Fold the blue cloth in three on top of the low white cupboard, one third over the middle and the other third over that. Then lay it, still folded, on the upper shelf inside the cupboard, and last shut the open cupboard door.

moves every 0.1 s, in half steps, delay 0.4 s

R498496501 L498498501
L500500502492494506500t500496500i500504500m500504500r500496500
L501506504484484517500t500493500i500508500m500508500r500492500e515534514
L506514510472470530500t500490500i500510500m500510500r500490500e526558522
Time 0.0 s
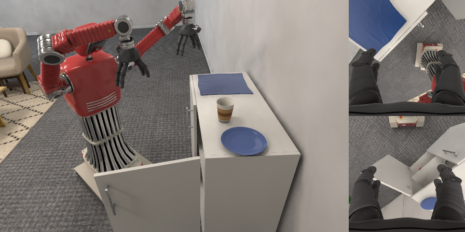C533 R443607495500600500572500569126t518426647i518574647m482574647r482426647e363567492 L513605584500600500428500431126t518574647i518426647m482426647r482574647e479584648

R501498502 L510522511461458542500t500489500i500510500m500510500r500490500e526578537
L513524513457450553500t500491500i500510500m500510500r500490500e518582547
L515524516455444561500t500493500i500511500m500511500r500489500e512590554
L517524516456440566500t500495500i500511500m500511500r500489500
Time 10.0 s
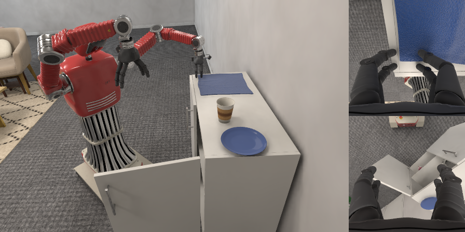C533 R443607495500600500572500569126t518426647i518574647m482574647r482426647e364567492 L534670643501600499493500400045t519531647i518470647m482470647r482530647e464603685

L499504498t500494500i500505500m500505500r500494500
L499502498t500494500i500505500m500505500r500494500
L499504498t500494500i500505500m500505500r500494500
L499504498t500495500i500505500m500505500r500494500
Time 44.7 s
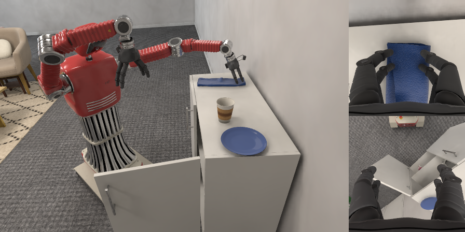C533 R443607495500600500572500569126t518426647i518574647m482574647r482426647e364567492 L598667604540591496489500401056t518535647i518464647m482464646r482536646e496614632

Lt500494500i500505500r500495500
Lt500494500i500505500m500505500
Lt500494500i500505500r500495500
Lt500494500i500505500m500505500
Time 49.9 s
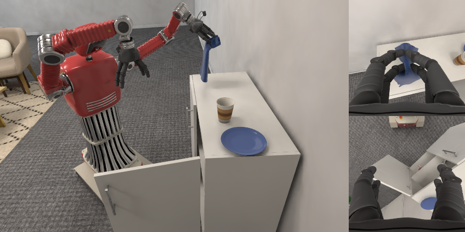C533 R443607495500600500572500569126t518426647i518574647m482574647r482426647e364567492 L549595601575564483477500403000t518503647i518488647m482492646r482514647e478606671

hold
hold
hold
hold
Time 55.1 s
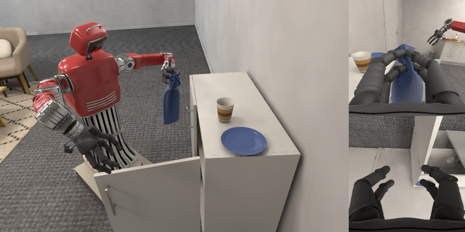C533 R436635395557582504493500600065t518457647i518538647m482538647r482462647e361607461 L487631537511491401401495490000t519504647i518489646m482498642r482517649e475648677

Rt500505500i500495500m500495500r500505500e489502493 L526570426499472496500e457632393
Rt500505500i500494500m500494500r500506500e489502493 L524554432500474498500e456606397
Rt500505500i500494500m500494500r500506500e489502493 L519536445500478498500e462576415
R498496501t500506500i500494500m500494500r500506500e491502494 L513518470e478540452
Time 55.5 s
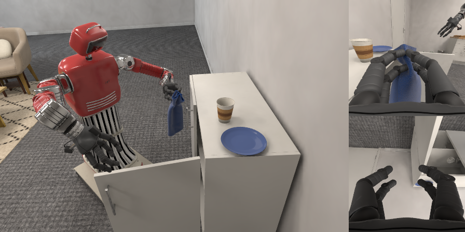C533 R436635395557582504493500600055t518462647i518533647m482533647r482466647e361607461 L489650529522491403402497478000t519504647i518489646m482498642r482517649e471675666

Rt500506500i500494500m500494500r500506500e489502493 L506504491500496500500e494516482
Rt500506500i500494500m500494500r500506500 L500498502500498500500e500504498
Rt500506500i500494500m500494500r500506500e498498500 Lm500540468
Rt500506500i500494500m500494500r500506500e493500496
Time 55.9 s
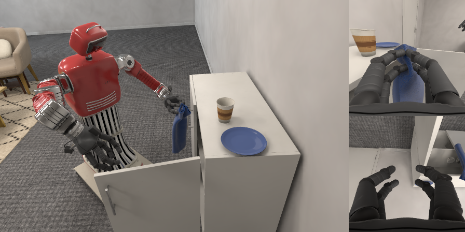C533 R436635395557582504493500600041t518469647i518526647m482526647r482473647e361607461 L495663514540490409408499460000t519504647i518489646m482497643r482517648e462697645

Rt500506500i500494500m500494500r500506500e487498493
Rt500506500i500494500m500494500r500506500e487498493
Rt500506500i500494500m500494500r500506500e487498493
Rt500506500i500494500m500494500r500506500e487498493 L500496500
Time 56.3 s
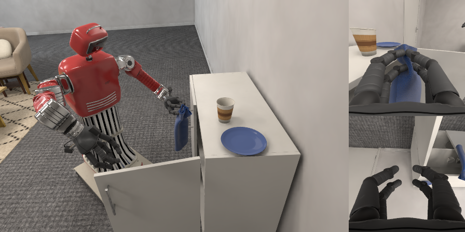C533 R436635395557582504493500600026t518477647i518519647m482519647r482480647e362608461 L496663514541490409409499459000t519504647i518489646m482497643r482517648e461700643

Rt500506500i500494500m500494500r500506500 L498496501
Rt500506500i500494500m500494500r500506500
Rt500506500i500494500m500494500r500506500
R500498502t500506499 L500498500
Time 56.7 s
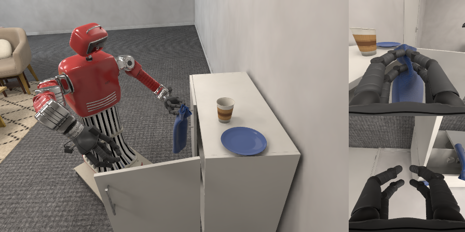C533 R436635394557582504493500600012t518484647i518513647m482513647r482487647e362608461 L496663514541490409409499459000t519504647i518489646m482497643r482517648e461700643

R500508500t500502500i500497499m500497499r500503499e495510495 L502508500e488520491
R500522498t500512495i500482491m500482491r500518491e483524484 L502520500e475544486
R501536496t500512494i500481490m500481490r500520490e466544469 L500532500502498500500e471558483
R500542498500500500500t500505498i500492497m500492497r500509497e457558463 L498538500e471564483
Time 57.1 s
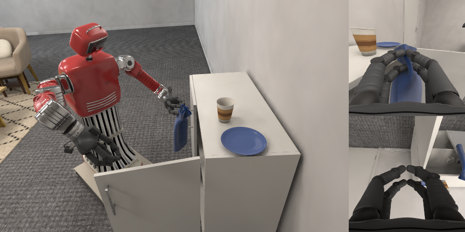C533 R435635394557582504493500600000t518492647i518506647m482507648r482493648e362608461 L496663514541490409409499459000t519504647i518489646m482497643r482517648e461700643

R498546500t500503498i500495497m500494497r500506497e458570461 L498548500e469568484
R498546500e469570468 L500548500500500500500e474564488
R500542502500500500500t500503498i500495497m500494497r500506497e481566475 L500542500e482558490
R500534502i500495498m500494497e487560478 L500534502e486552489
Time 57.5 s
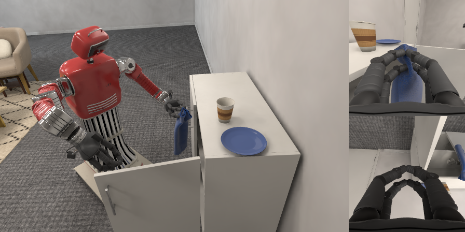C533 R436642394557582505493499600000t518494647i518504647m482505647r482495647e359613458 L496669513541491409409499459000t519504647i518489646m482497643r482517648e457707640

R498538501r500506497e489560479 L498536501e486554490
R500542502502500500500t500503499e490562481 L500540500e486554490
R500538502i500495498m500495497r500505497e494562482 L500538500e488554489
R500536502e494562482 L500536502500500500500e490552489
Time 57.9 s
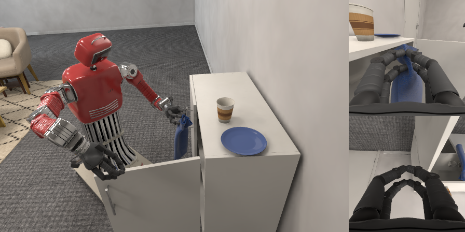C533 R436652394557582504493499600000t518493646i518505646m482506647r482494647e352627451 L496680513541491409409499459000t519504647i518489646m482497644r482517648e452720638

R498536501e494562482 L498536501e488552491
R498538501t500503498e496562483 L498538501e486552490
R500536502i500496498m500495498e498562483 L500536502e488550491
R500536502t500502498e498562483 L500538502e488552489
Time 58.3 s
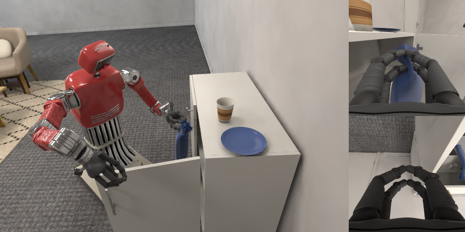C533 R436662394556582505493499600000t518492647i518505647m482506647r482494647e350641446 L496689513541491409409499459000t519504647i518489646m482497644r482517648e450732636

R500536500e499562485 L500536500e489552487
R500536502r500504498e500564484 L500536502e489552487
R497536503t500503499m500496498e501566486 L498536501e487552487
R498532501e501566486 L498534501e485552486
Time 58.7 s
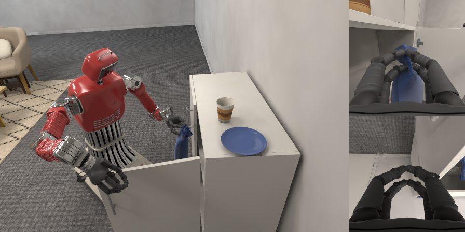C533 R436671394556583505493499600000t518492646i518505646m482506646r482494646e349654443 L496698513541492409409499459000t519504647i518489646m482496644r482517648e447743634

R498528501499500498500e505562487 L500528502499500498500e486552482
R498516501e507554487 L500520500e489550479
R497506503e510538492 L498508501e489536479
R499496504e509516498 Le489518485
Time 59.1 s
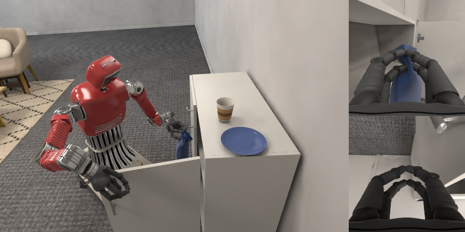C533 R436679394556582505493499600000t518492646i518505646m482506646r482494646e349668439 L496707513541491409409499459000t519504647i518489646m482496644r482517648e445754631

Re504504501 L498494501498500500500
hold
R500504500
Rt500502499r500504498
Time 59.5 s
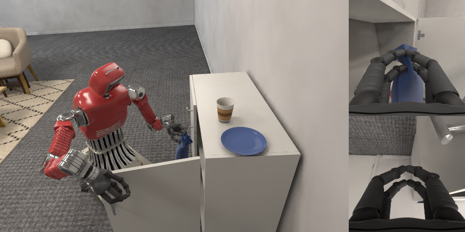C533 R436683394557582504493500600000t518492646i518505646m482506646r482494646e350679437 L496711513541491409409499459000t519504647i518489646m482496644r482517648e442764627

hold
hold
hold
hold
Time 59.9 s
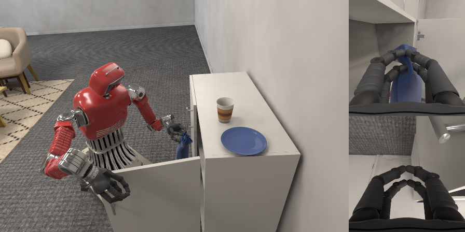C533 R436682394557582504493500600000t518492646i518505646m482506646r482494646e351679437 L496710513541490409409499459000t519504647i518489646m482496644r482517648e442765626

hold
Rm500497498
Rr500503498
hold
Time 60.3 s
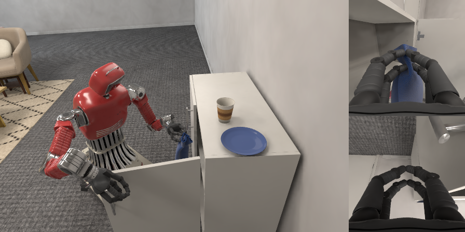C533 R436682394557582504493500600000t518492646i518505646m482506646r482494646e351679437 L496711513541490409409499459000t519504647i518489646m482496644r482517648e442765626

hold
hold
hold
hold
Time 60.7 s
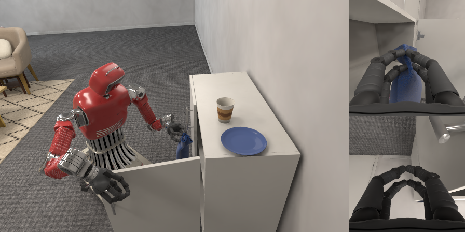C533 R436682394557582504493499600000t518492646i518505646m482507646r482494646e351679437 L496711513541490409409499459000t519504647i518489646m482496644r482517648e442765626

hold
hold
hold
hold
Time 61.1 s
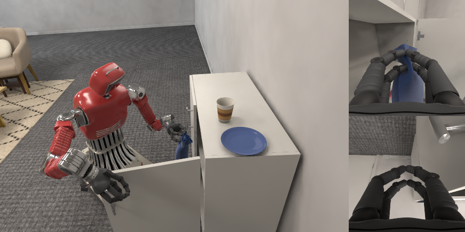C533 R436682394557582504493499600000t518492646i518505646m482506645r482493645e351679437 L496711513541490409409499459000t519504647i518489646m482496644r482517648e442765626

hold
hold
hold
hold
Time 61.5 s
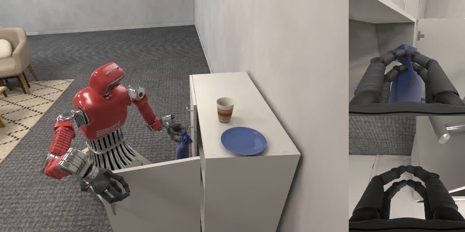C533 R436682394557582504493499600000t518492646i518505646m482506645r482493645e351679437 L496711513541490409409499459000t519504647i518489646m482496644r482517648e442765626

hold
hold
hold
hold
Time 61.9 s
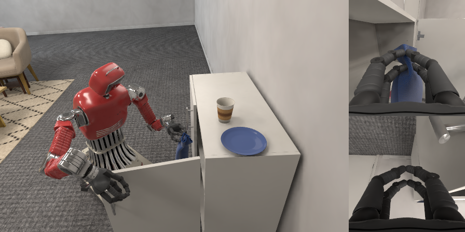C533 R436682394557582504493499600000t518492646i518505646m482506645r482493645e351679437 L496711513541490409409499459000t519504647i518489646m482496644r482517648e442765626

hold
hold
hold
hold
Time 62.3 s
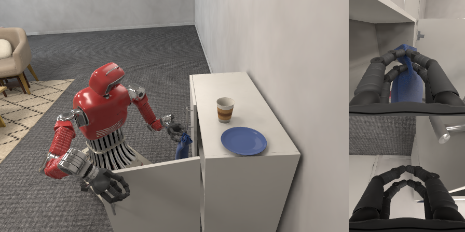C533 R436682394557582504493499600000t518492646i518505646m482506645r482493645e351679437 L496711513541490409409499459000t519504647i518489646m482496644r482517648e442765626

hold
hold
hold
hold
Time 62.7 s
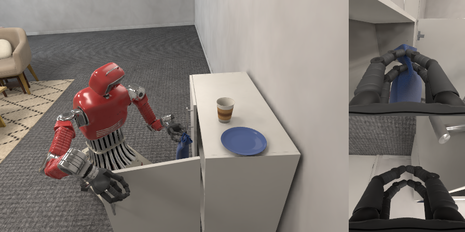C533 R436682394557582504493499600000t518492646i518505646m482506645r482493645e351679437 L496711513541490409409499459000t519504647i518489646m482496644r482517648e441765626

hold
L502498484507500504500
L506500466516500510500
L507502454523496516500
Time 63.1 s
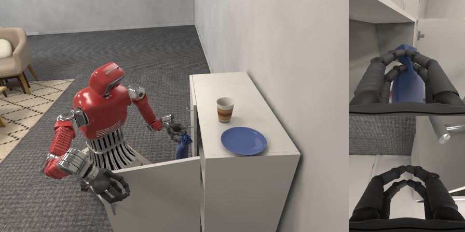C533 R436682394557582504493499600000t518492646i518505646m482506645r482493645e351679437 L496711513541490409409499459000t519504647i518489646m482496644r482517648e441765626

L506506448529490517500m500541467
L505508452530484513500
L509508461528478511500r500449461
L512512468524472510500m500541466
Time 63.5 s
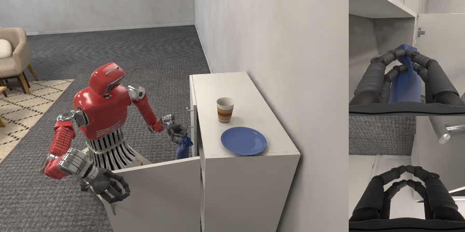C533 R436683394557582504493499600000t518492646i518505646m482506645r482493645e351679437 L497711510541496409409498459000t519504647i518489646m482496644r482517648e444765620

L517514473520470509500e488488421
L525518479519468507500
L537522484517466506500
L548526487512466503500
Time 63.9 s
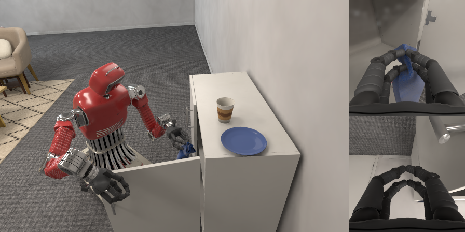C533 R436682394557582504493500600000t518492646i518505646m482506645r482493645e350679437 L499715499552522417416498446000t519504647i518489646m482496644r482516648e446765598

L566530489508464502500
L578534490504464499500e503488470
L584534493501468496500e511488478
L585532497499472496500m500543464e514488483
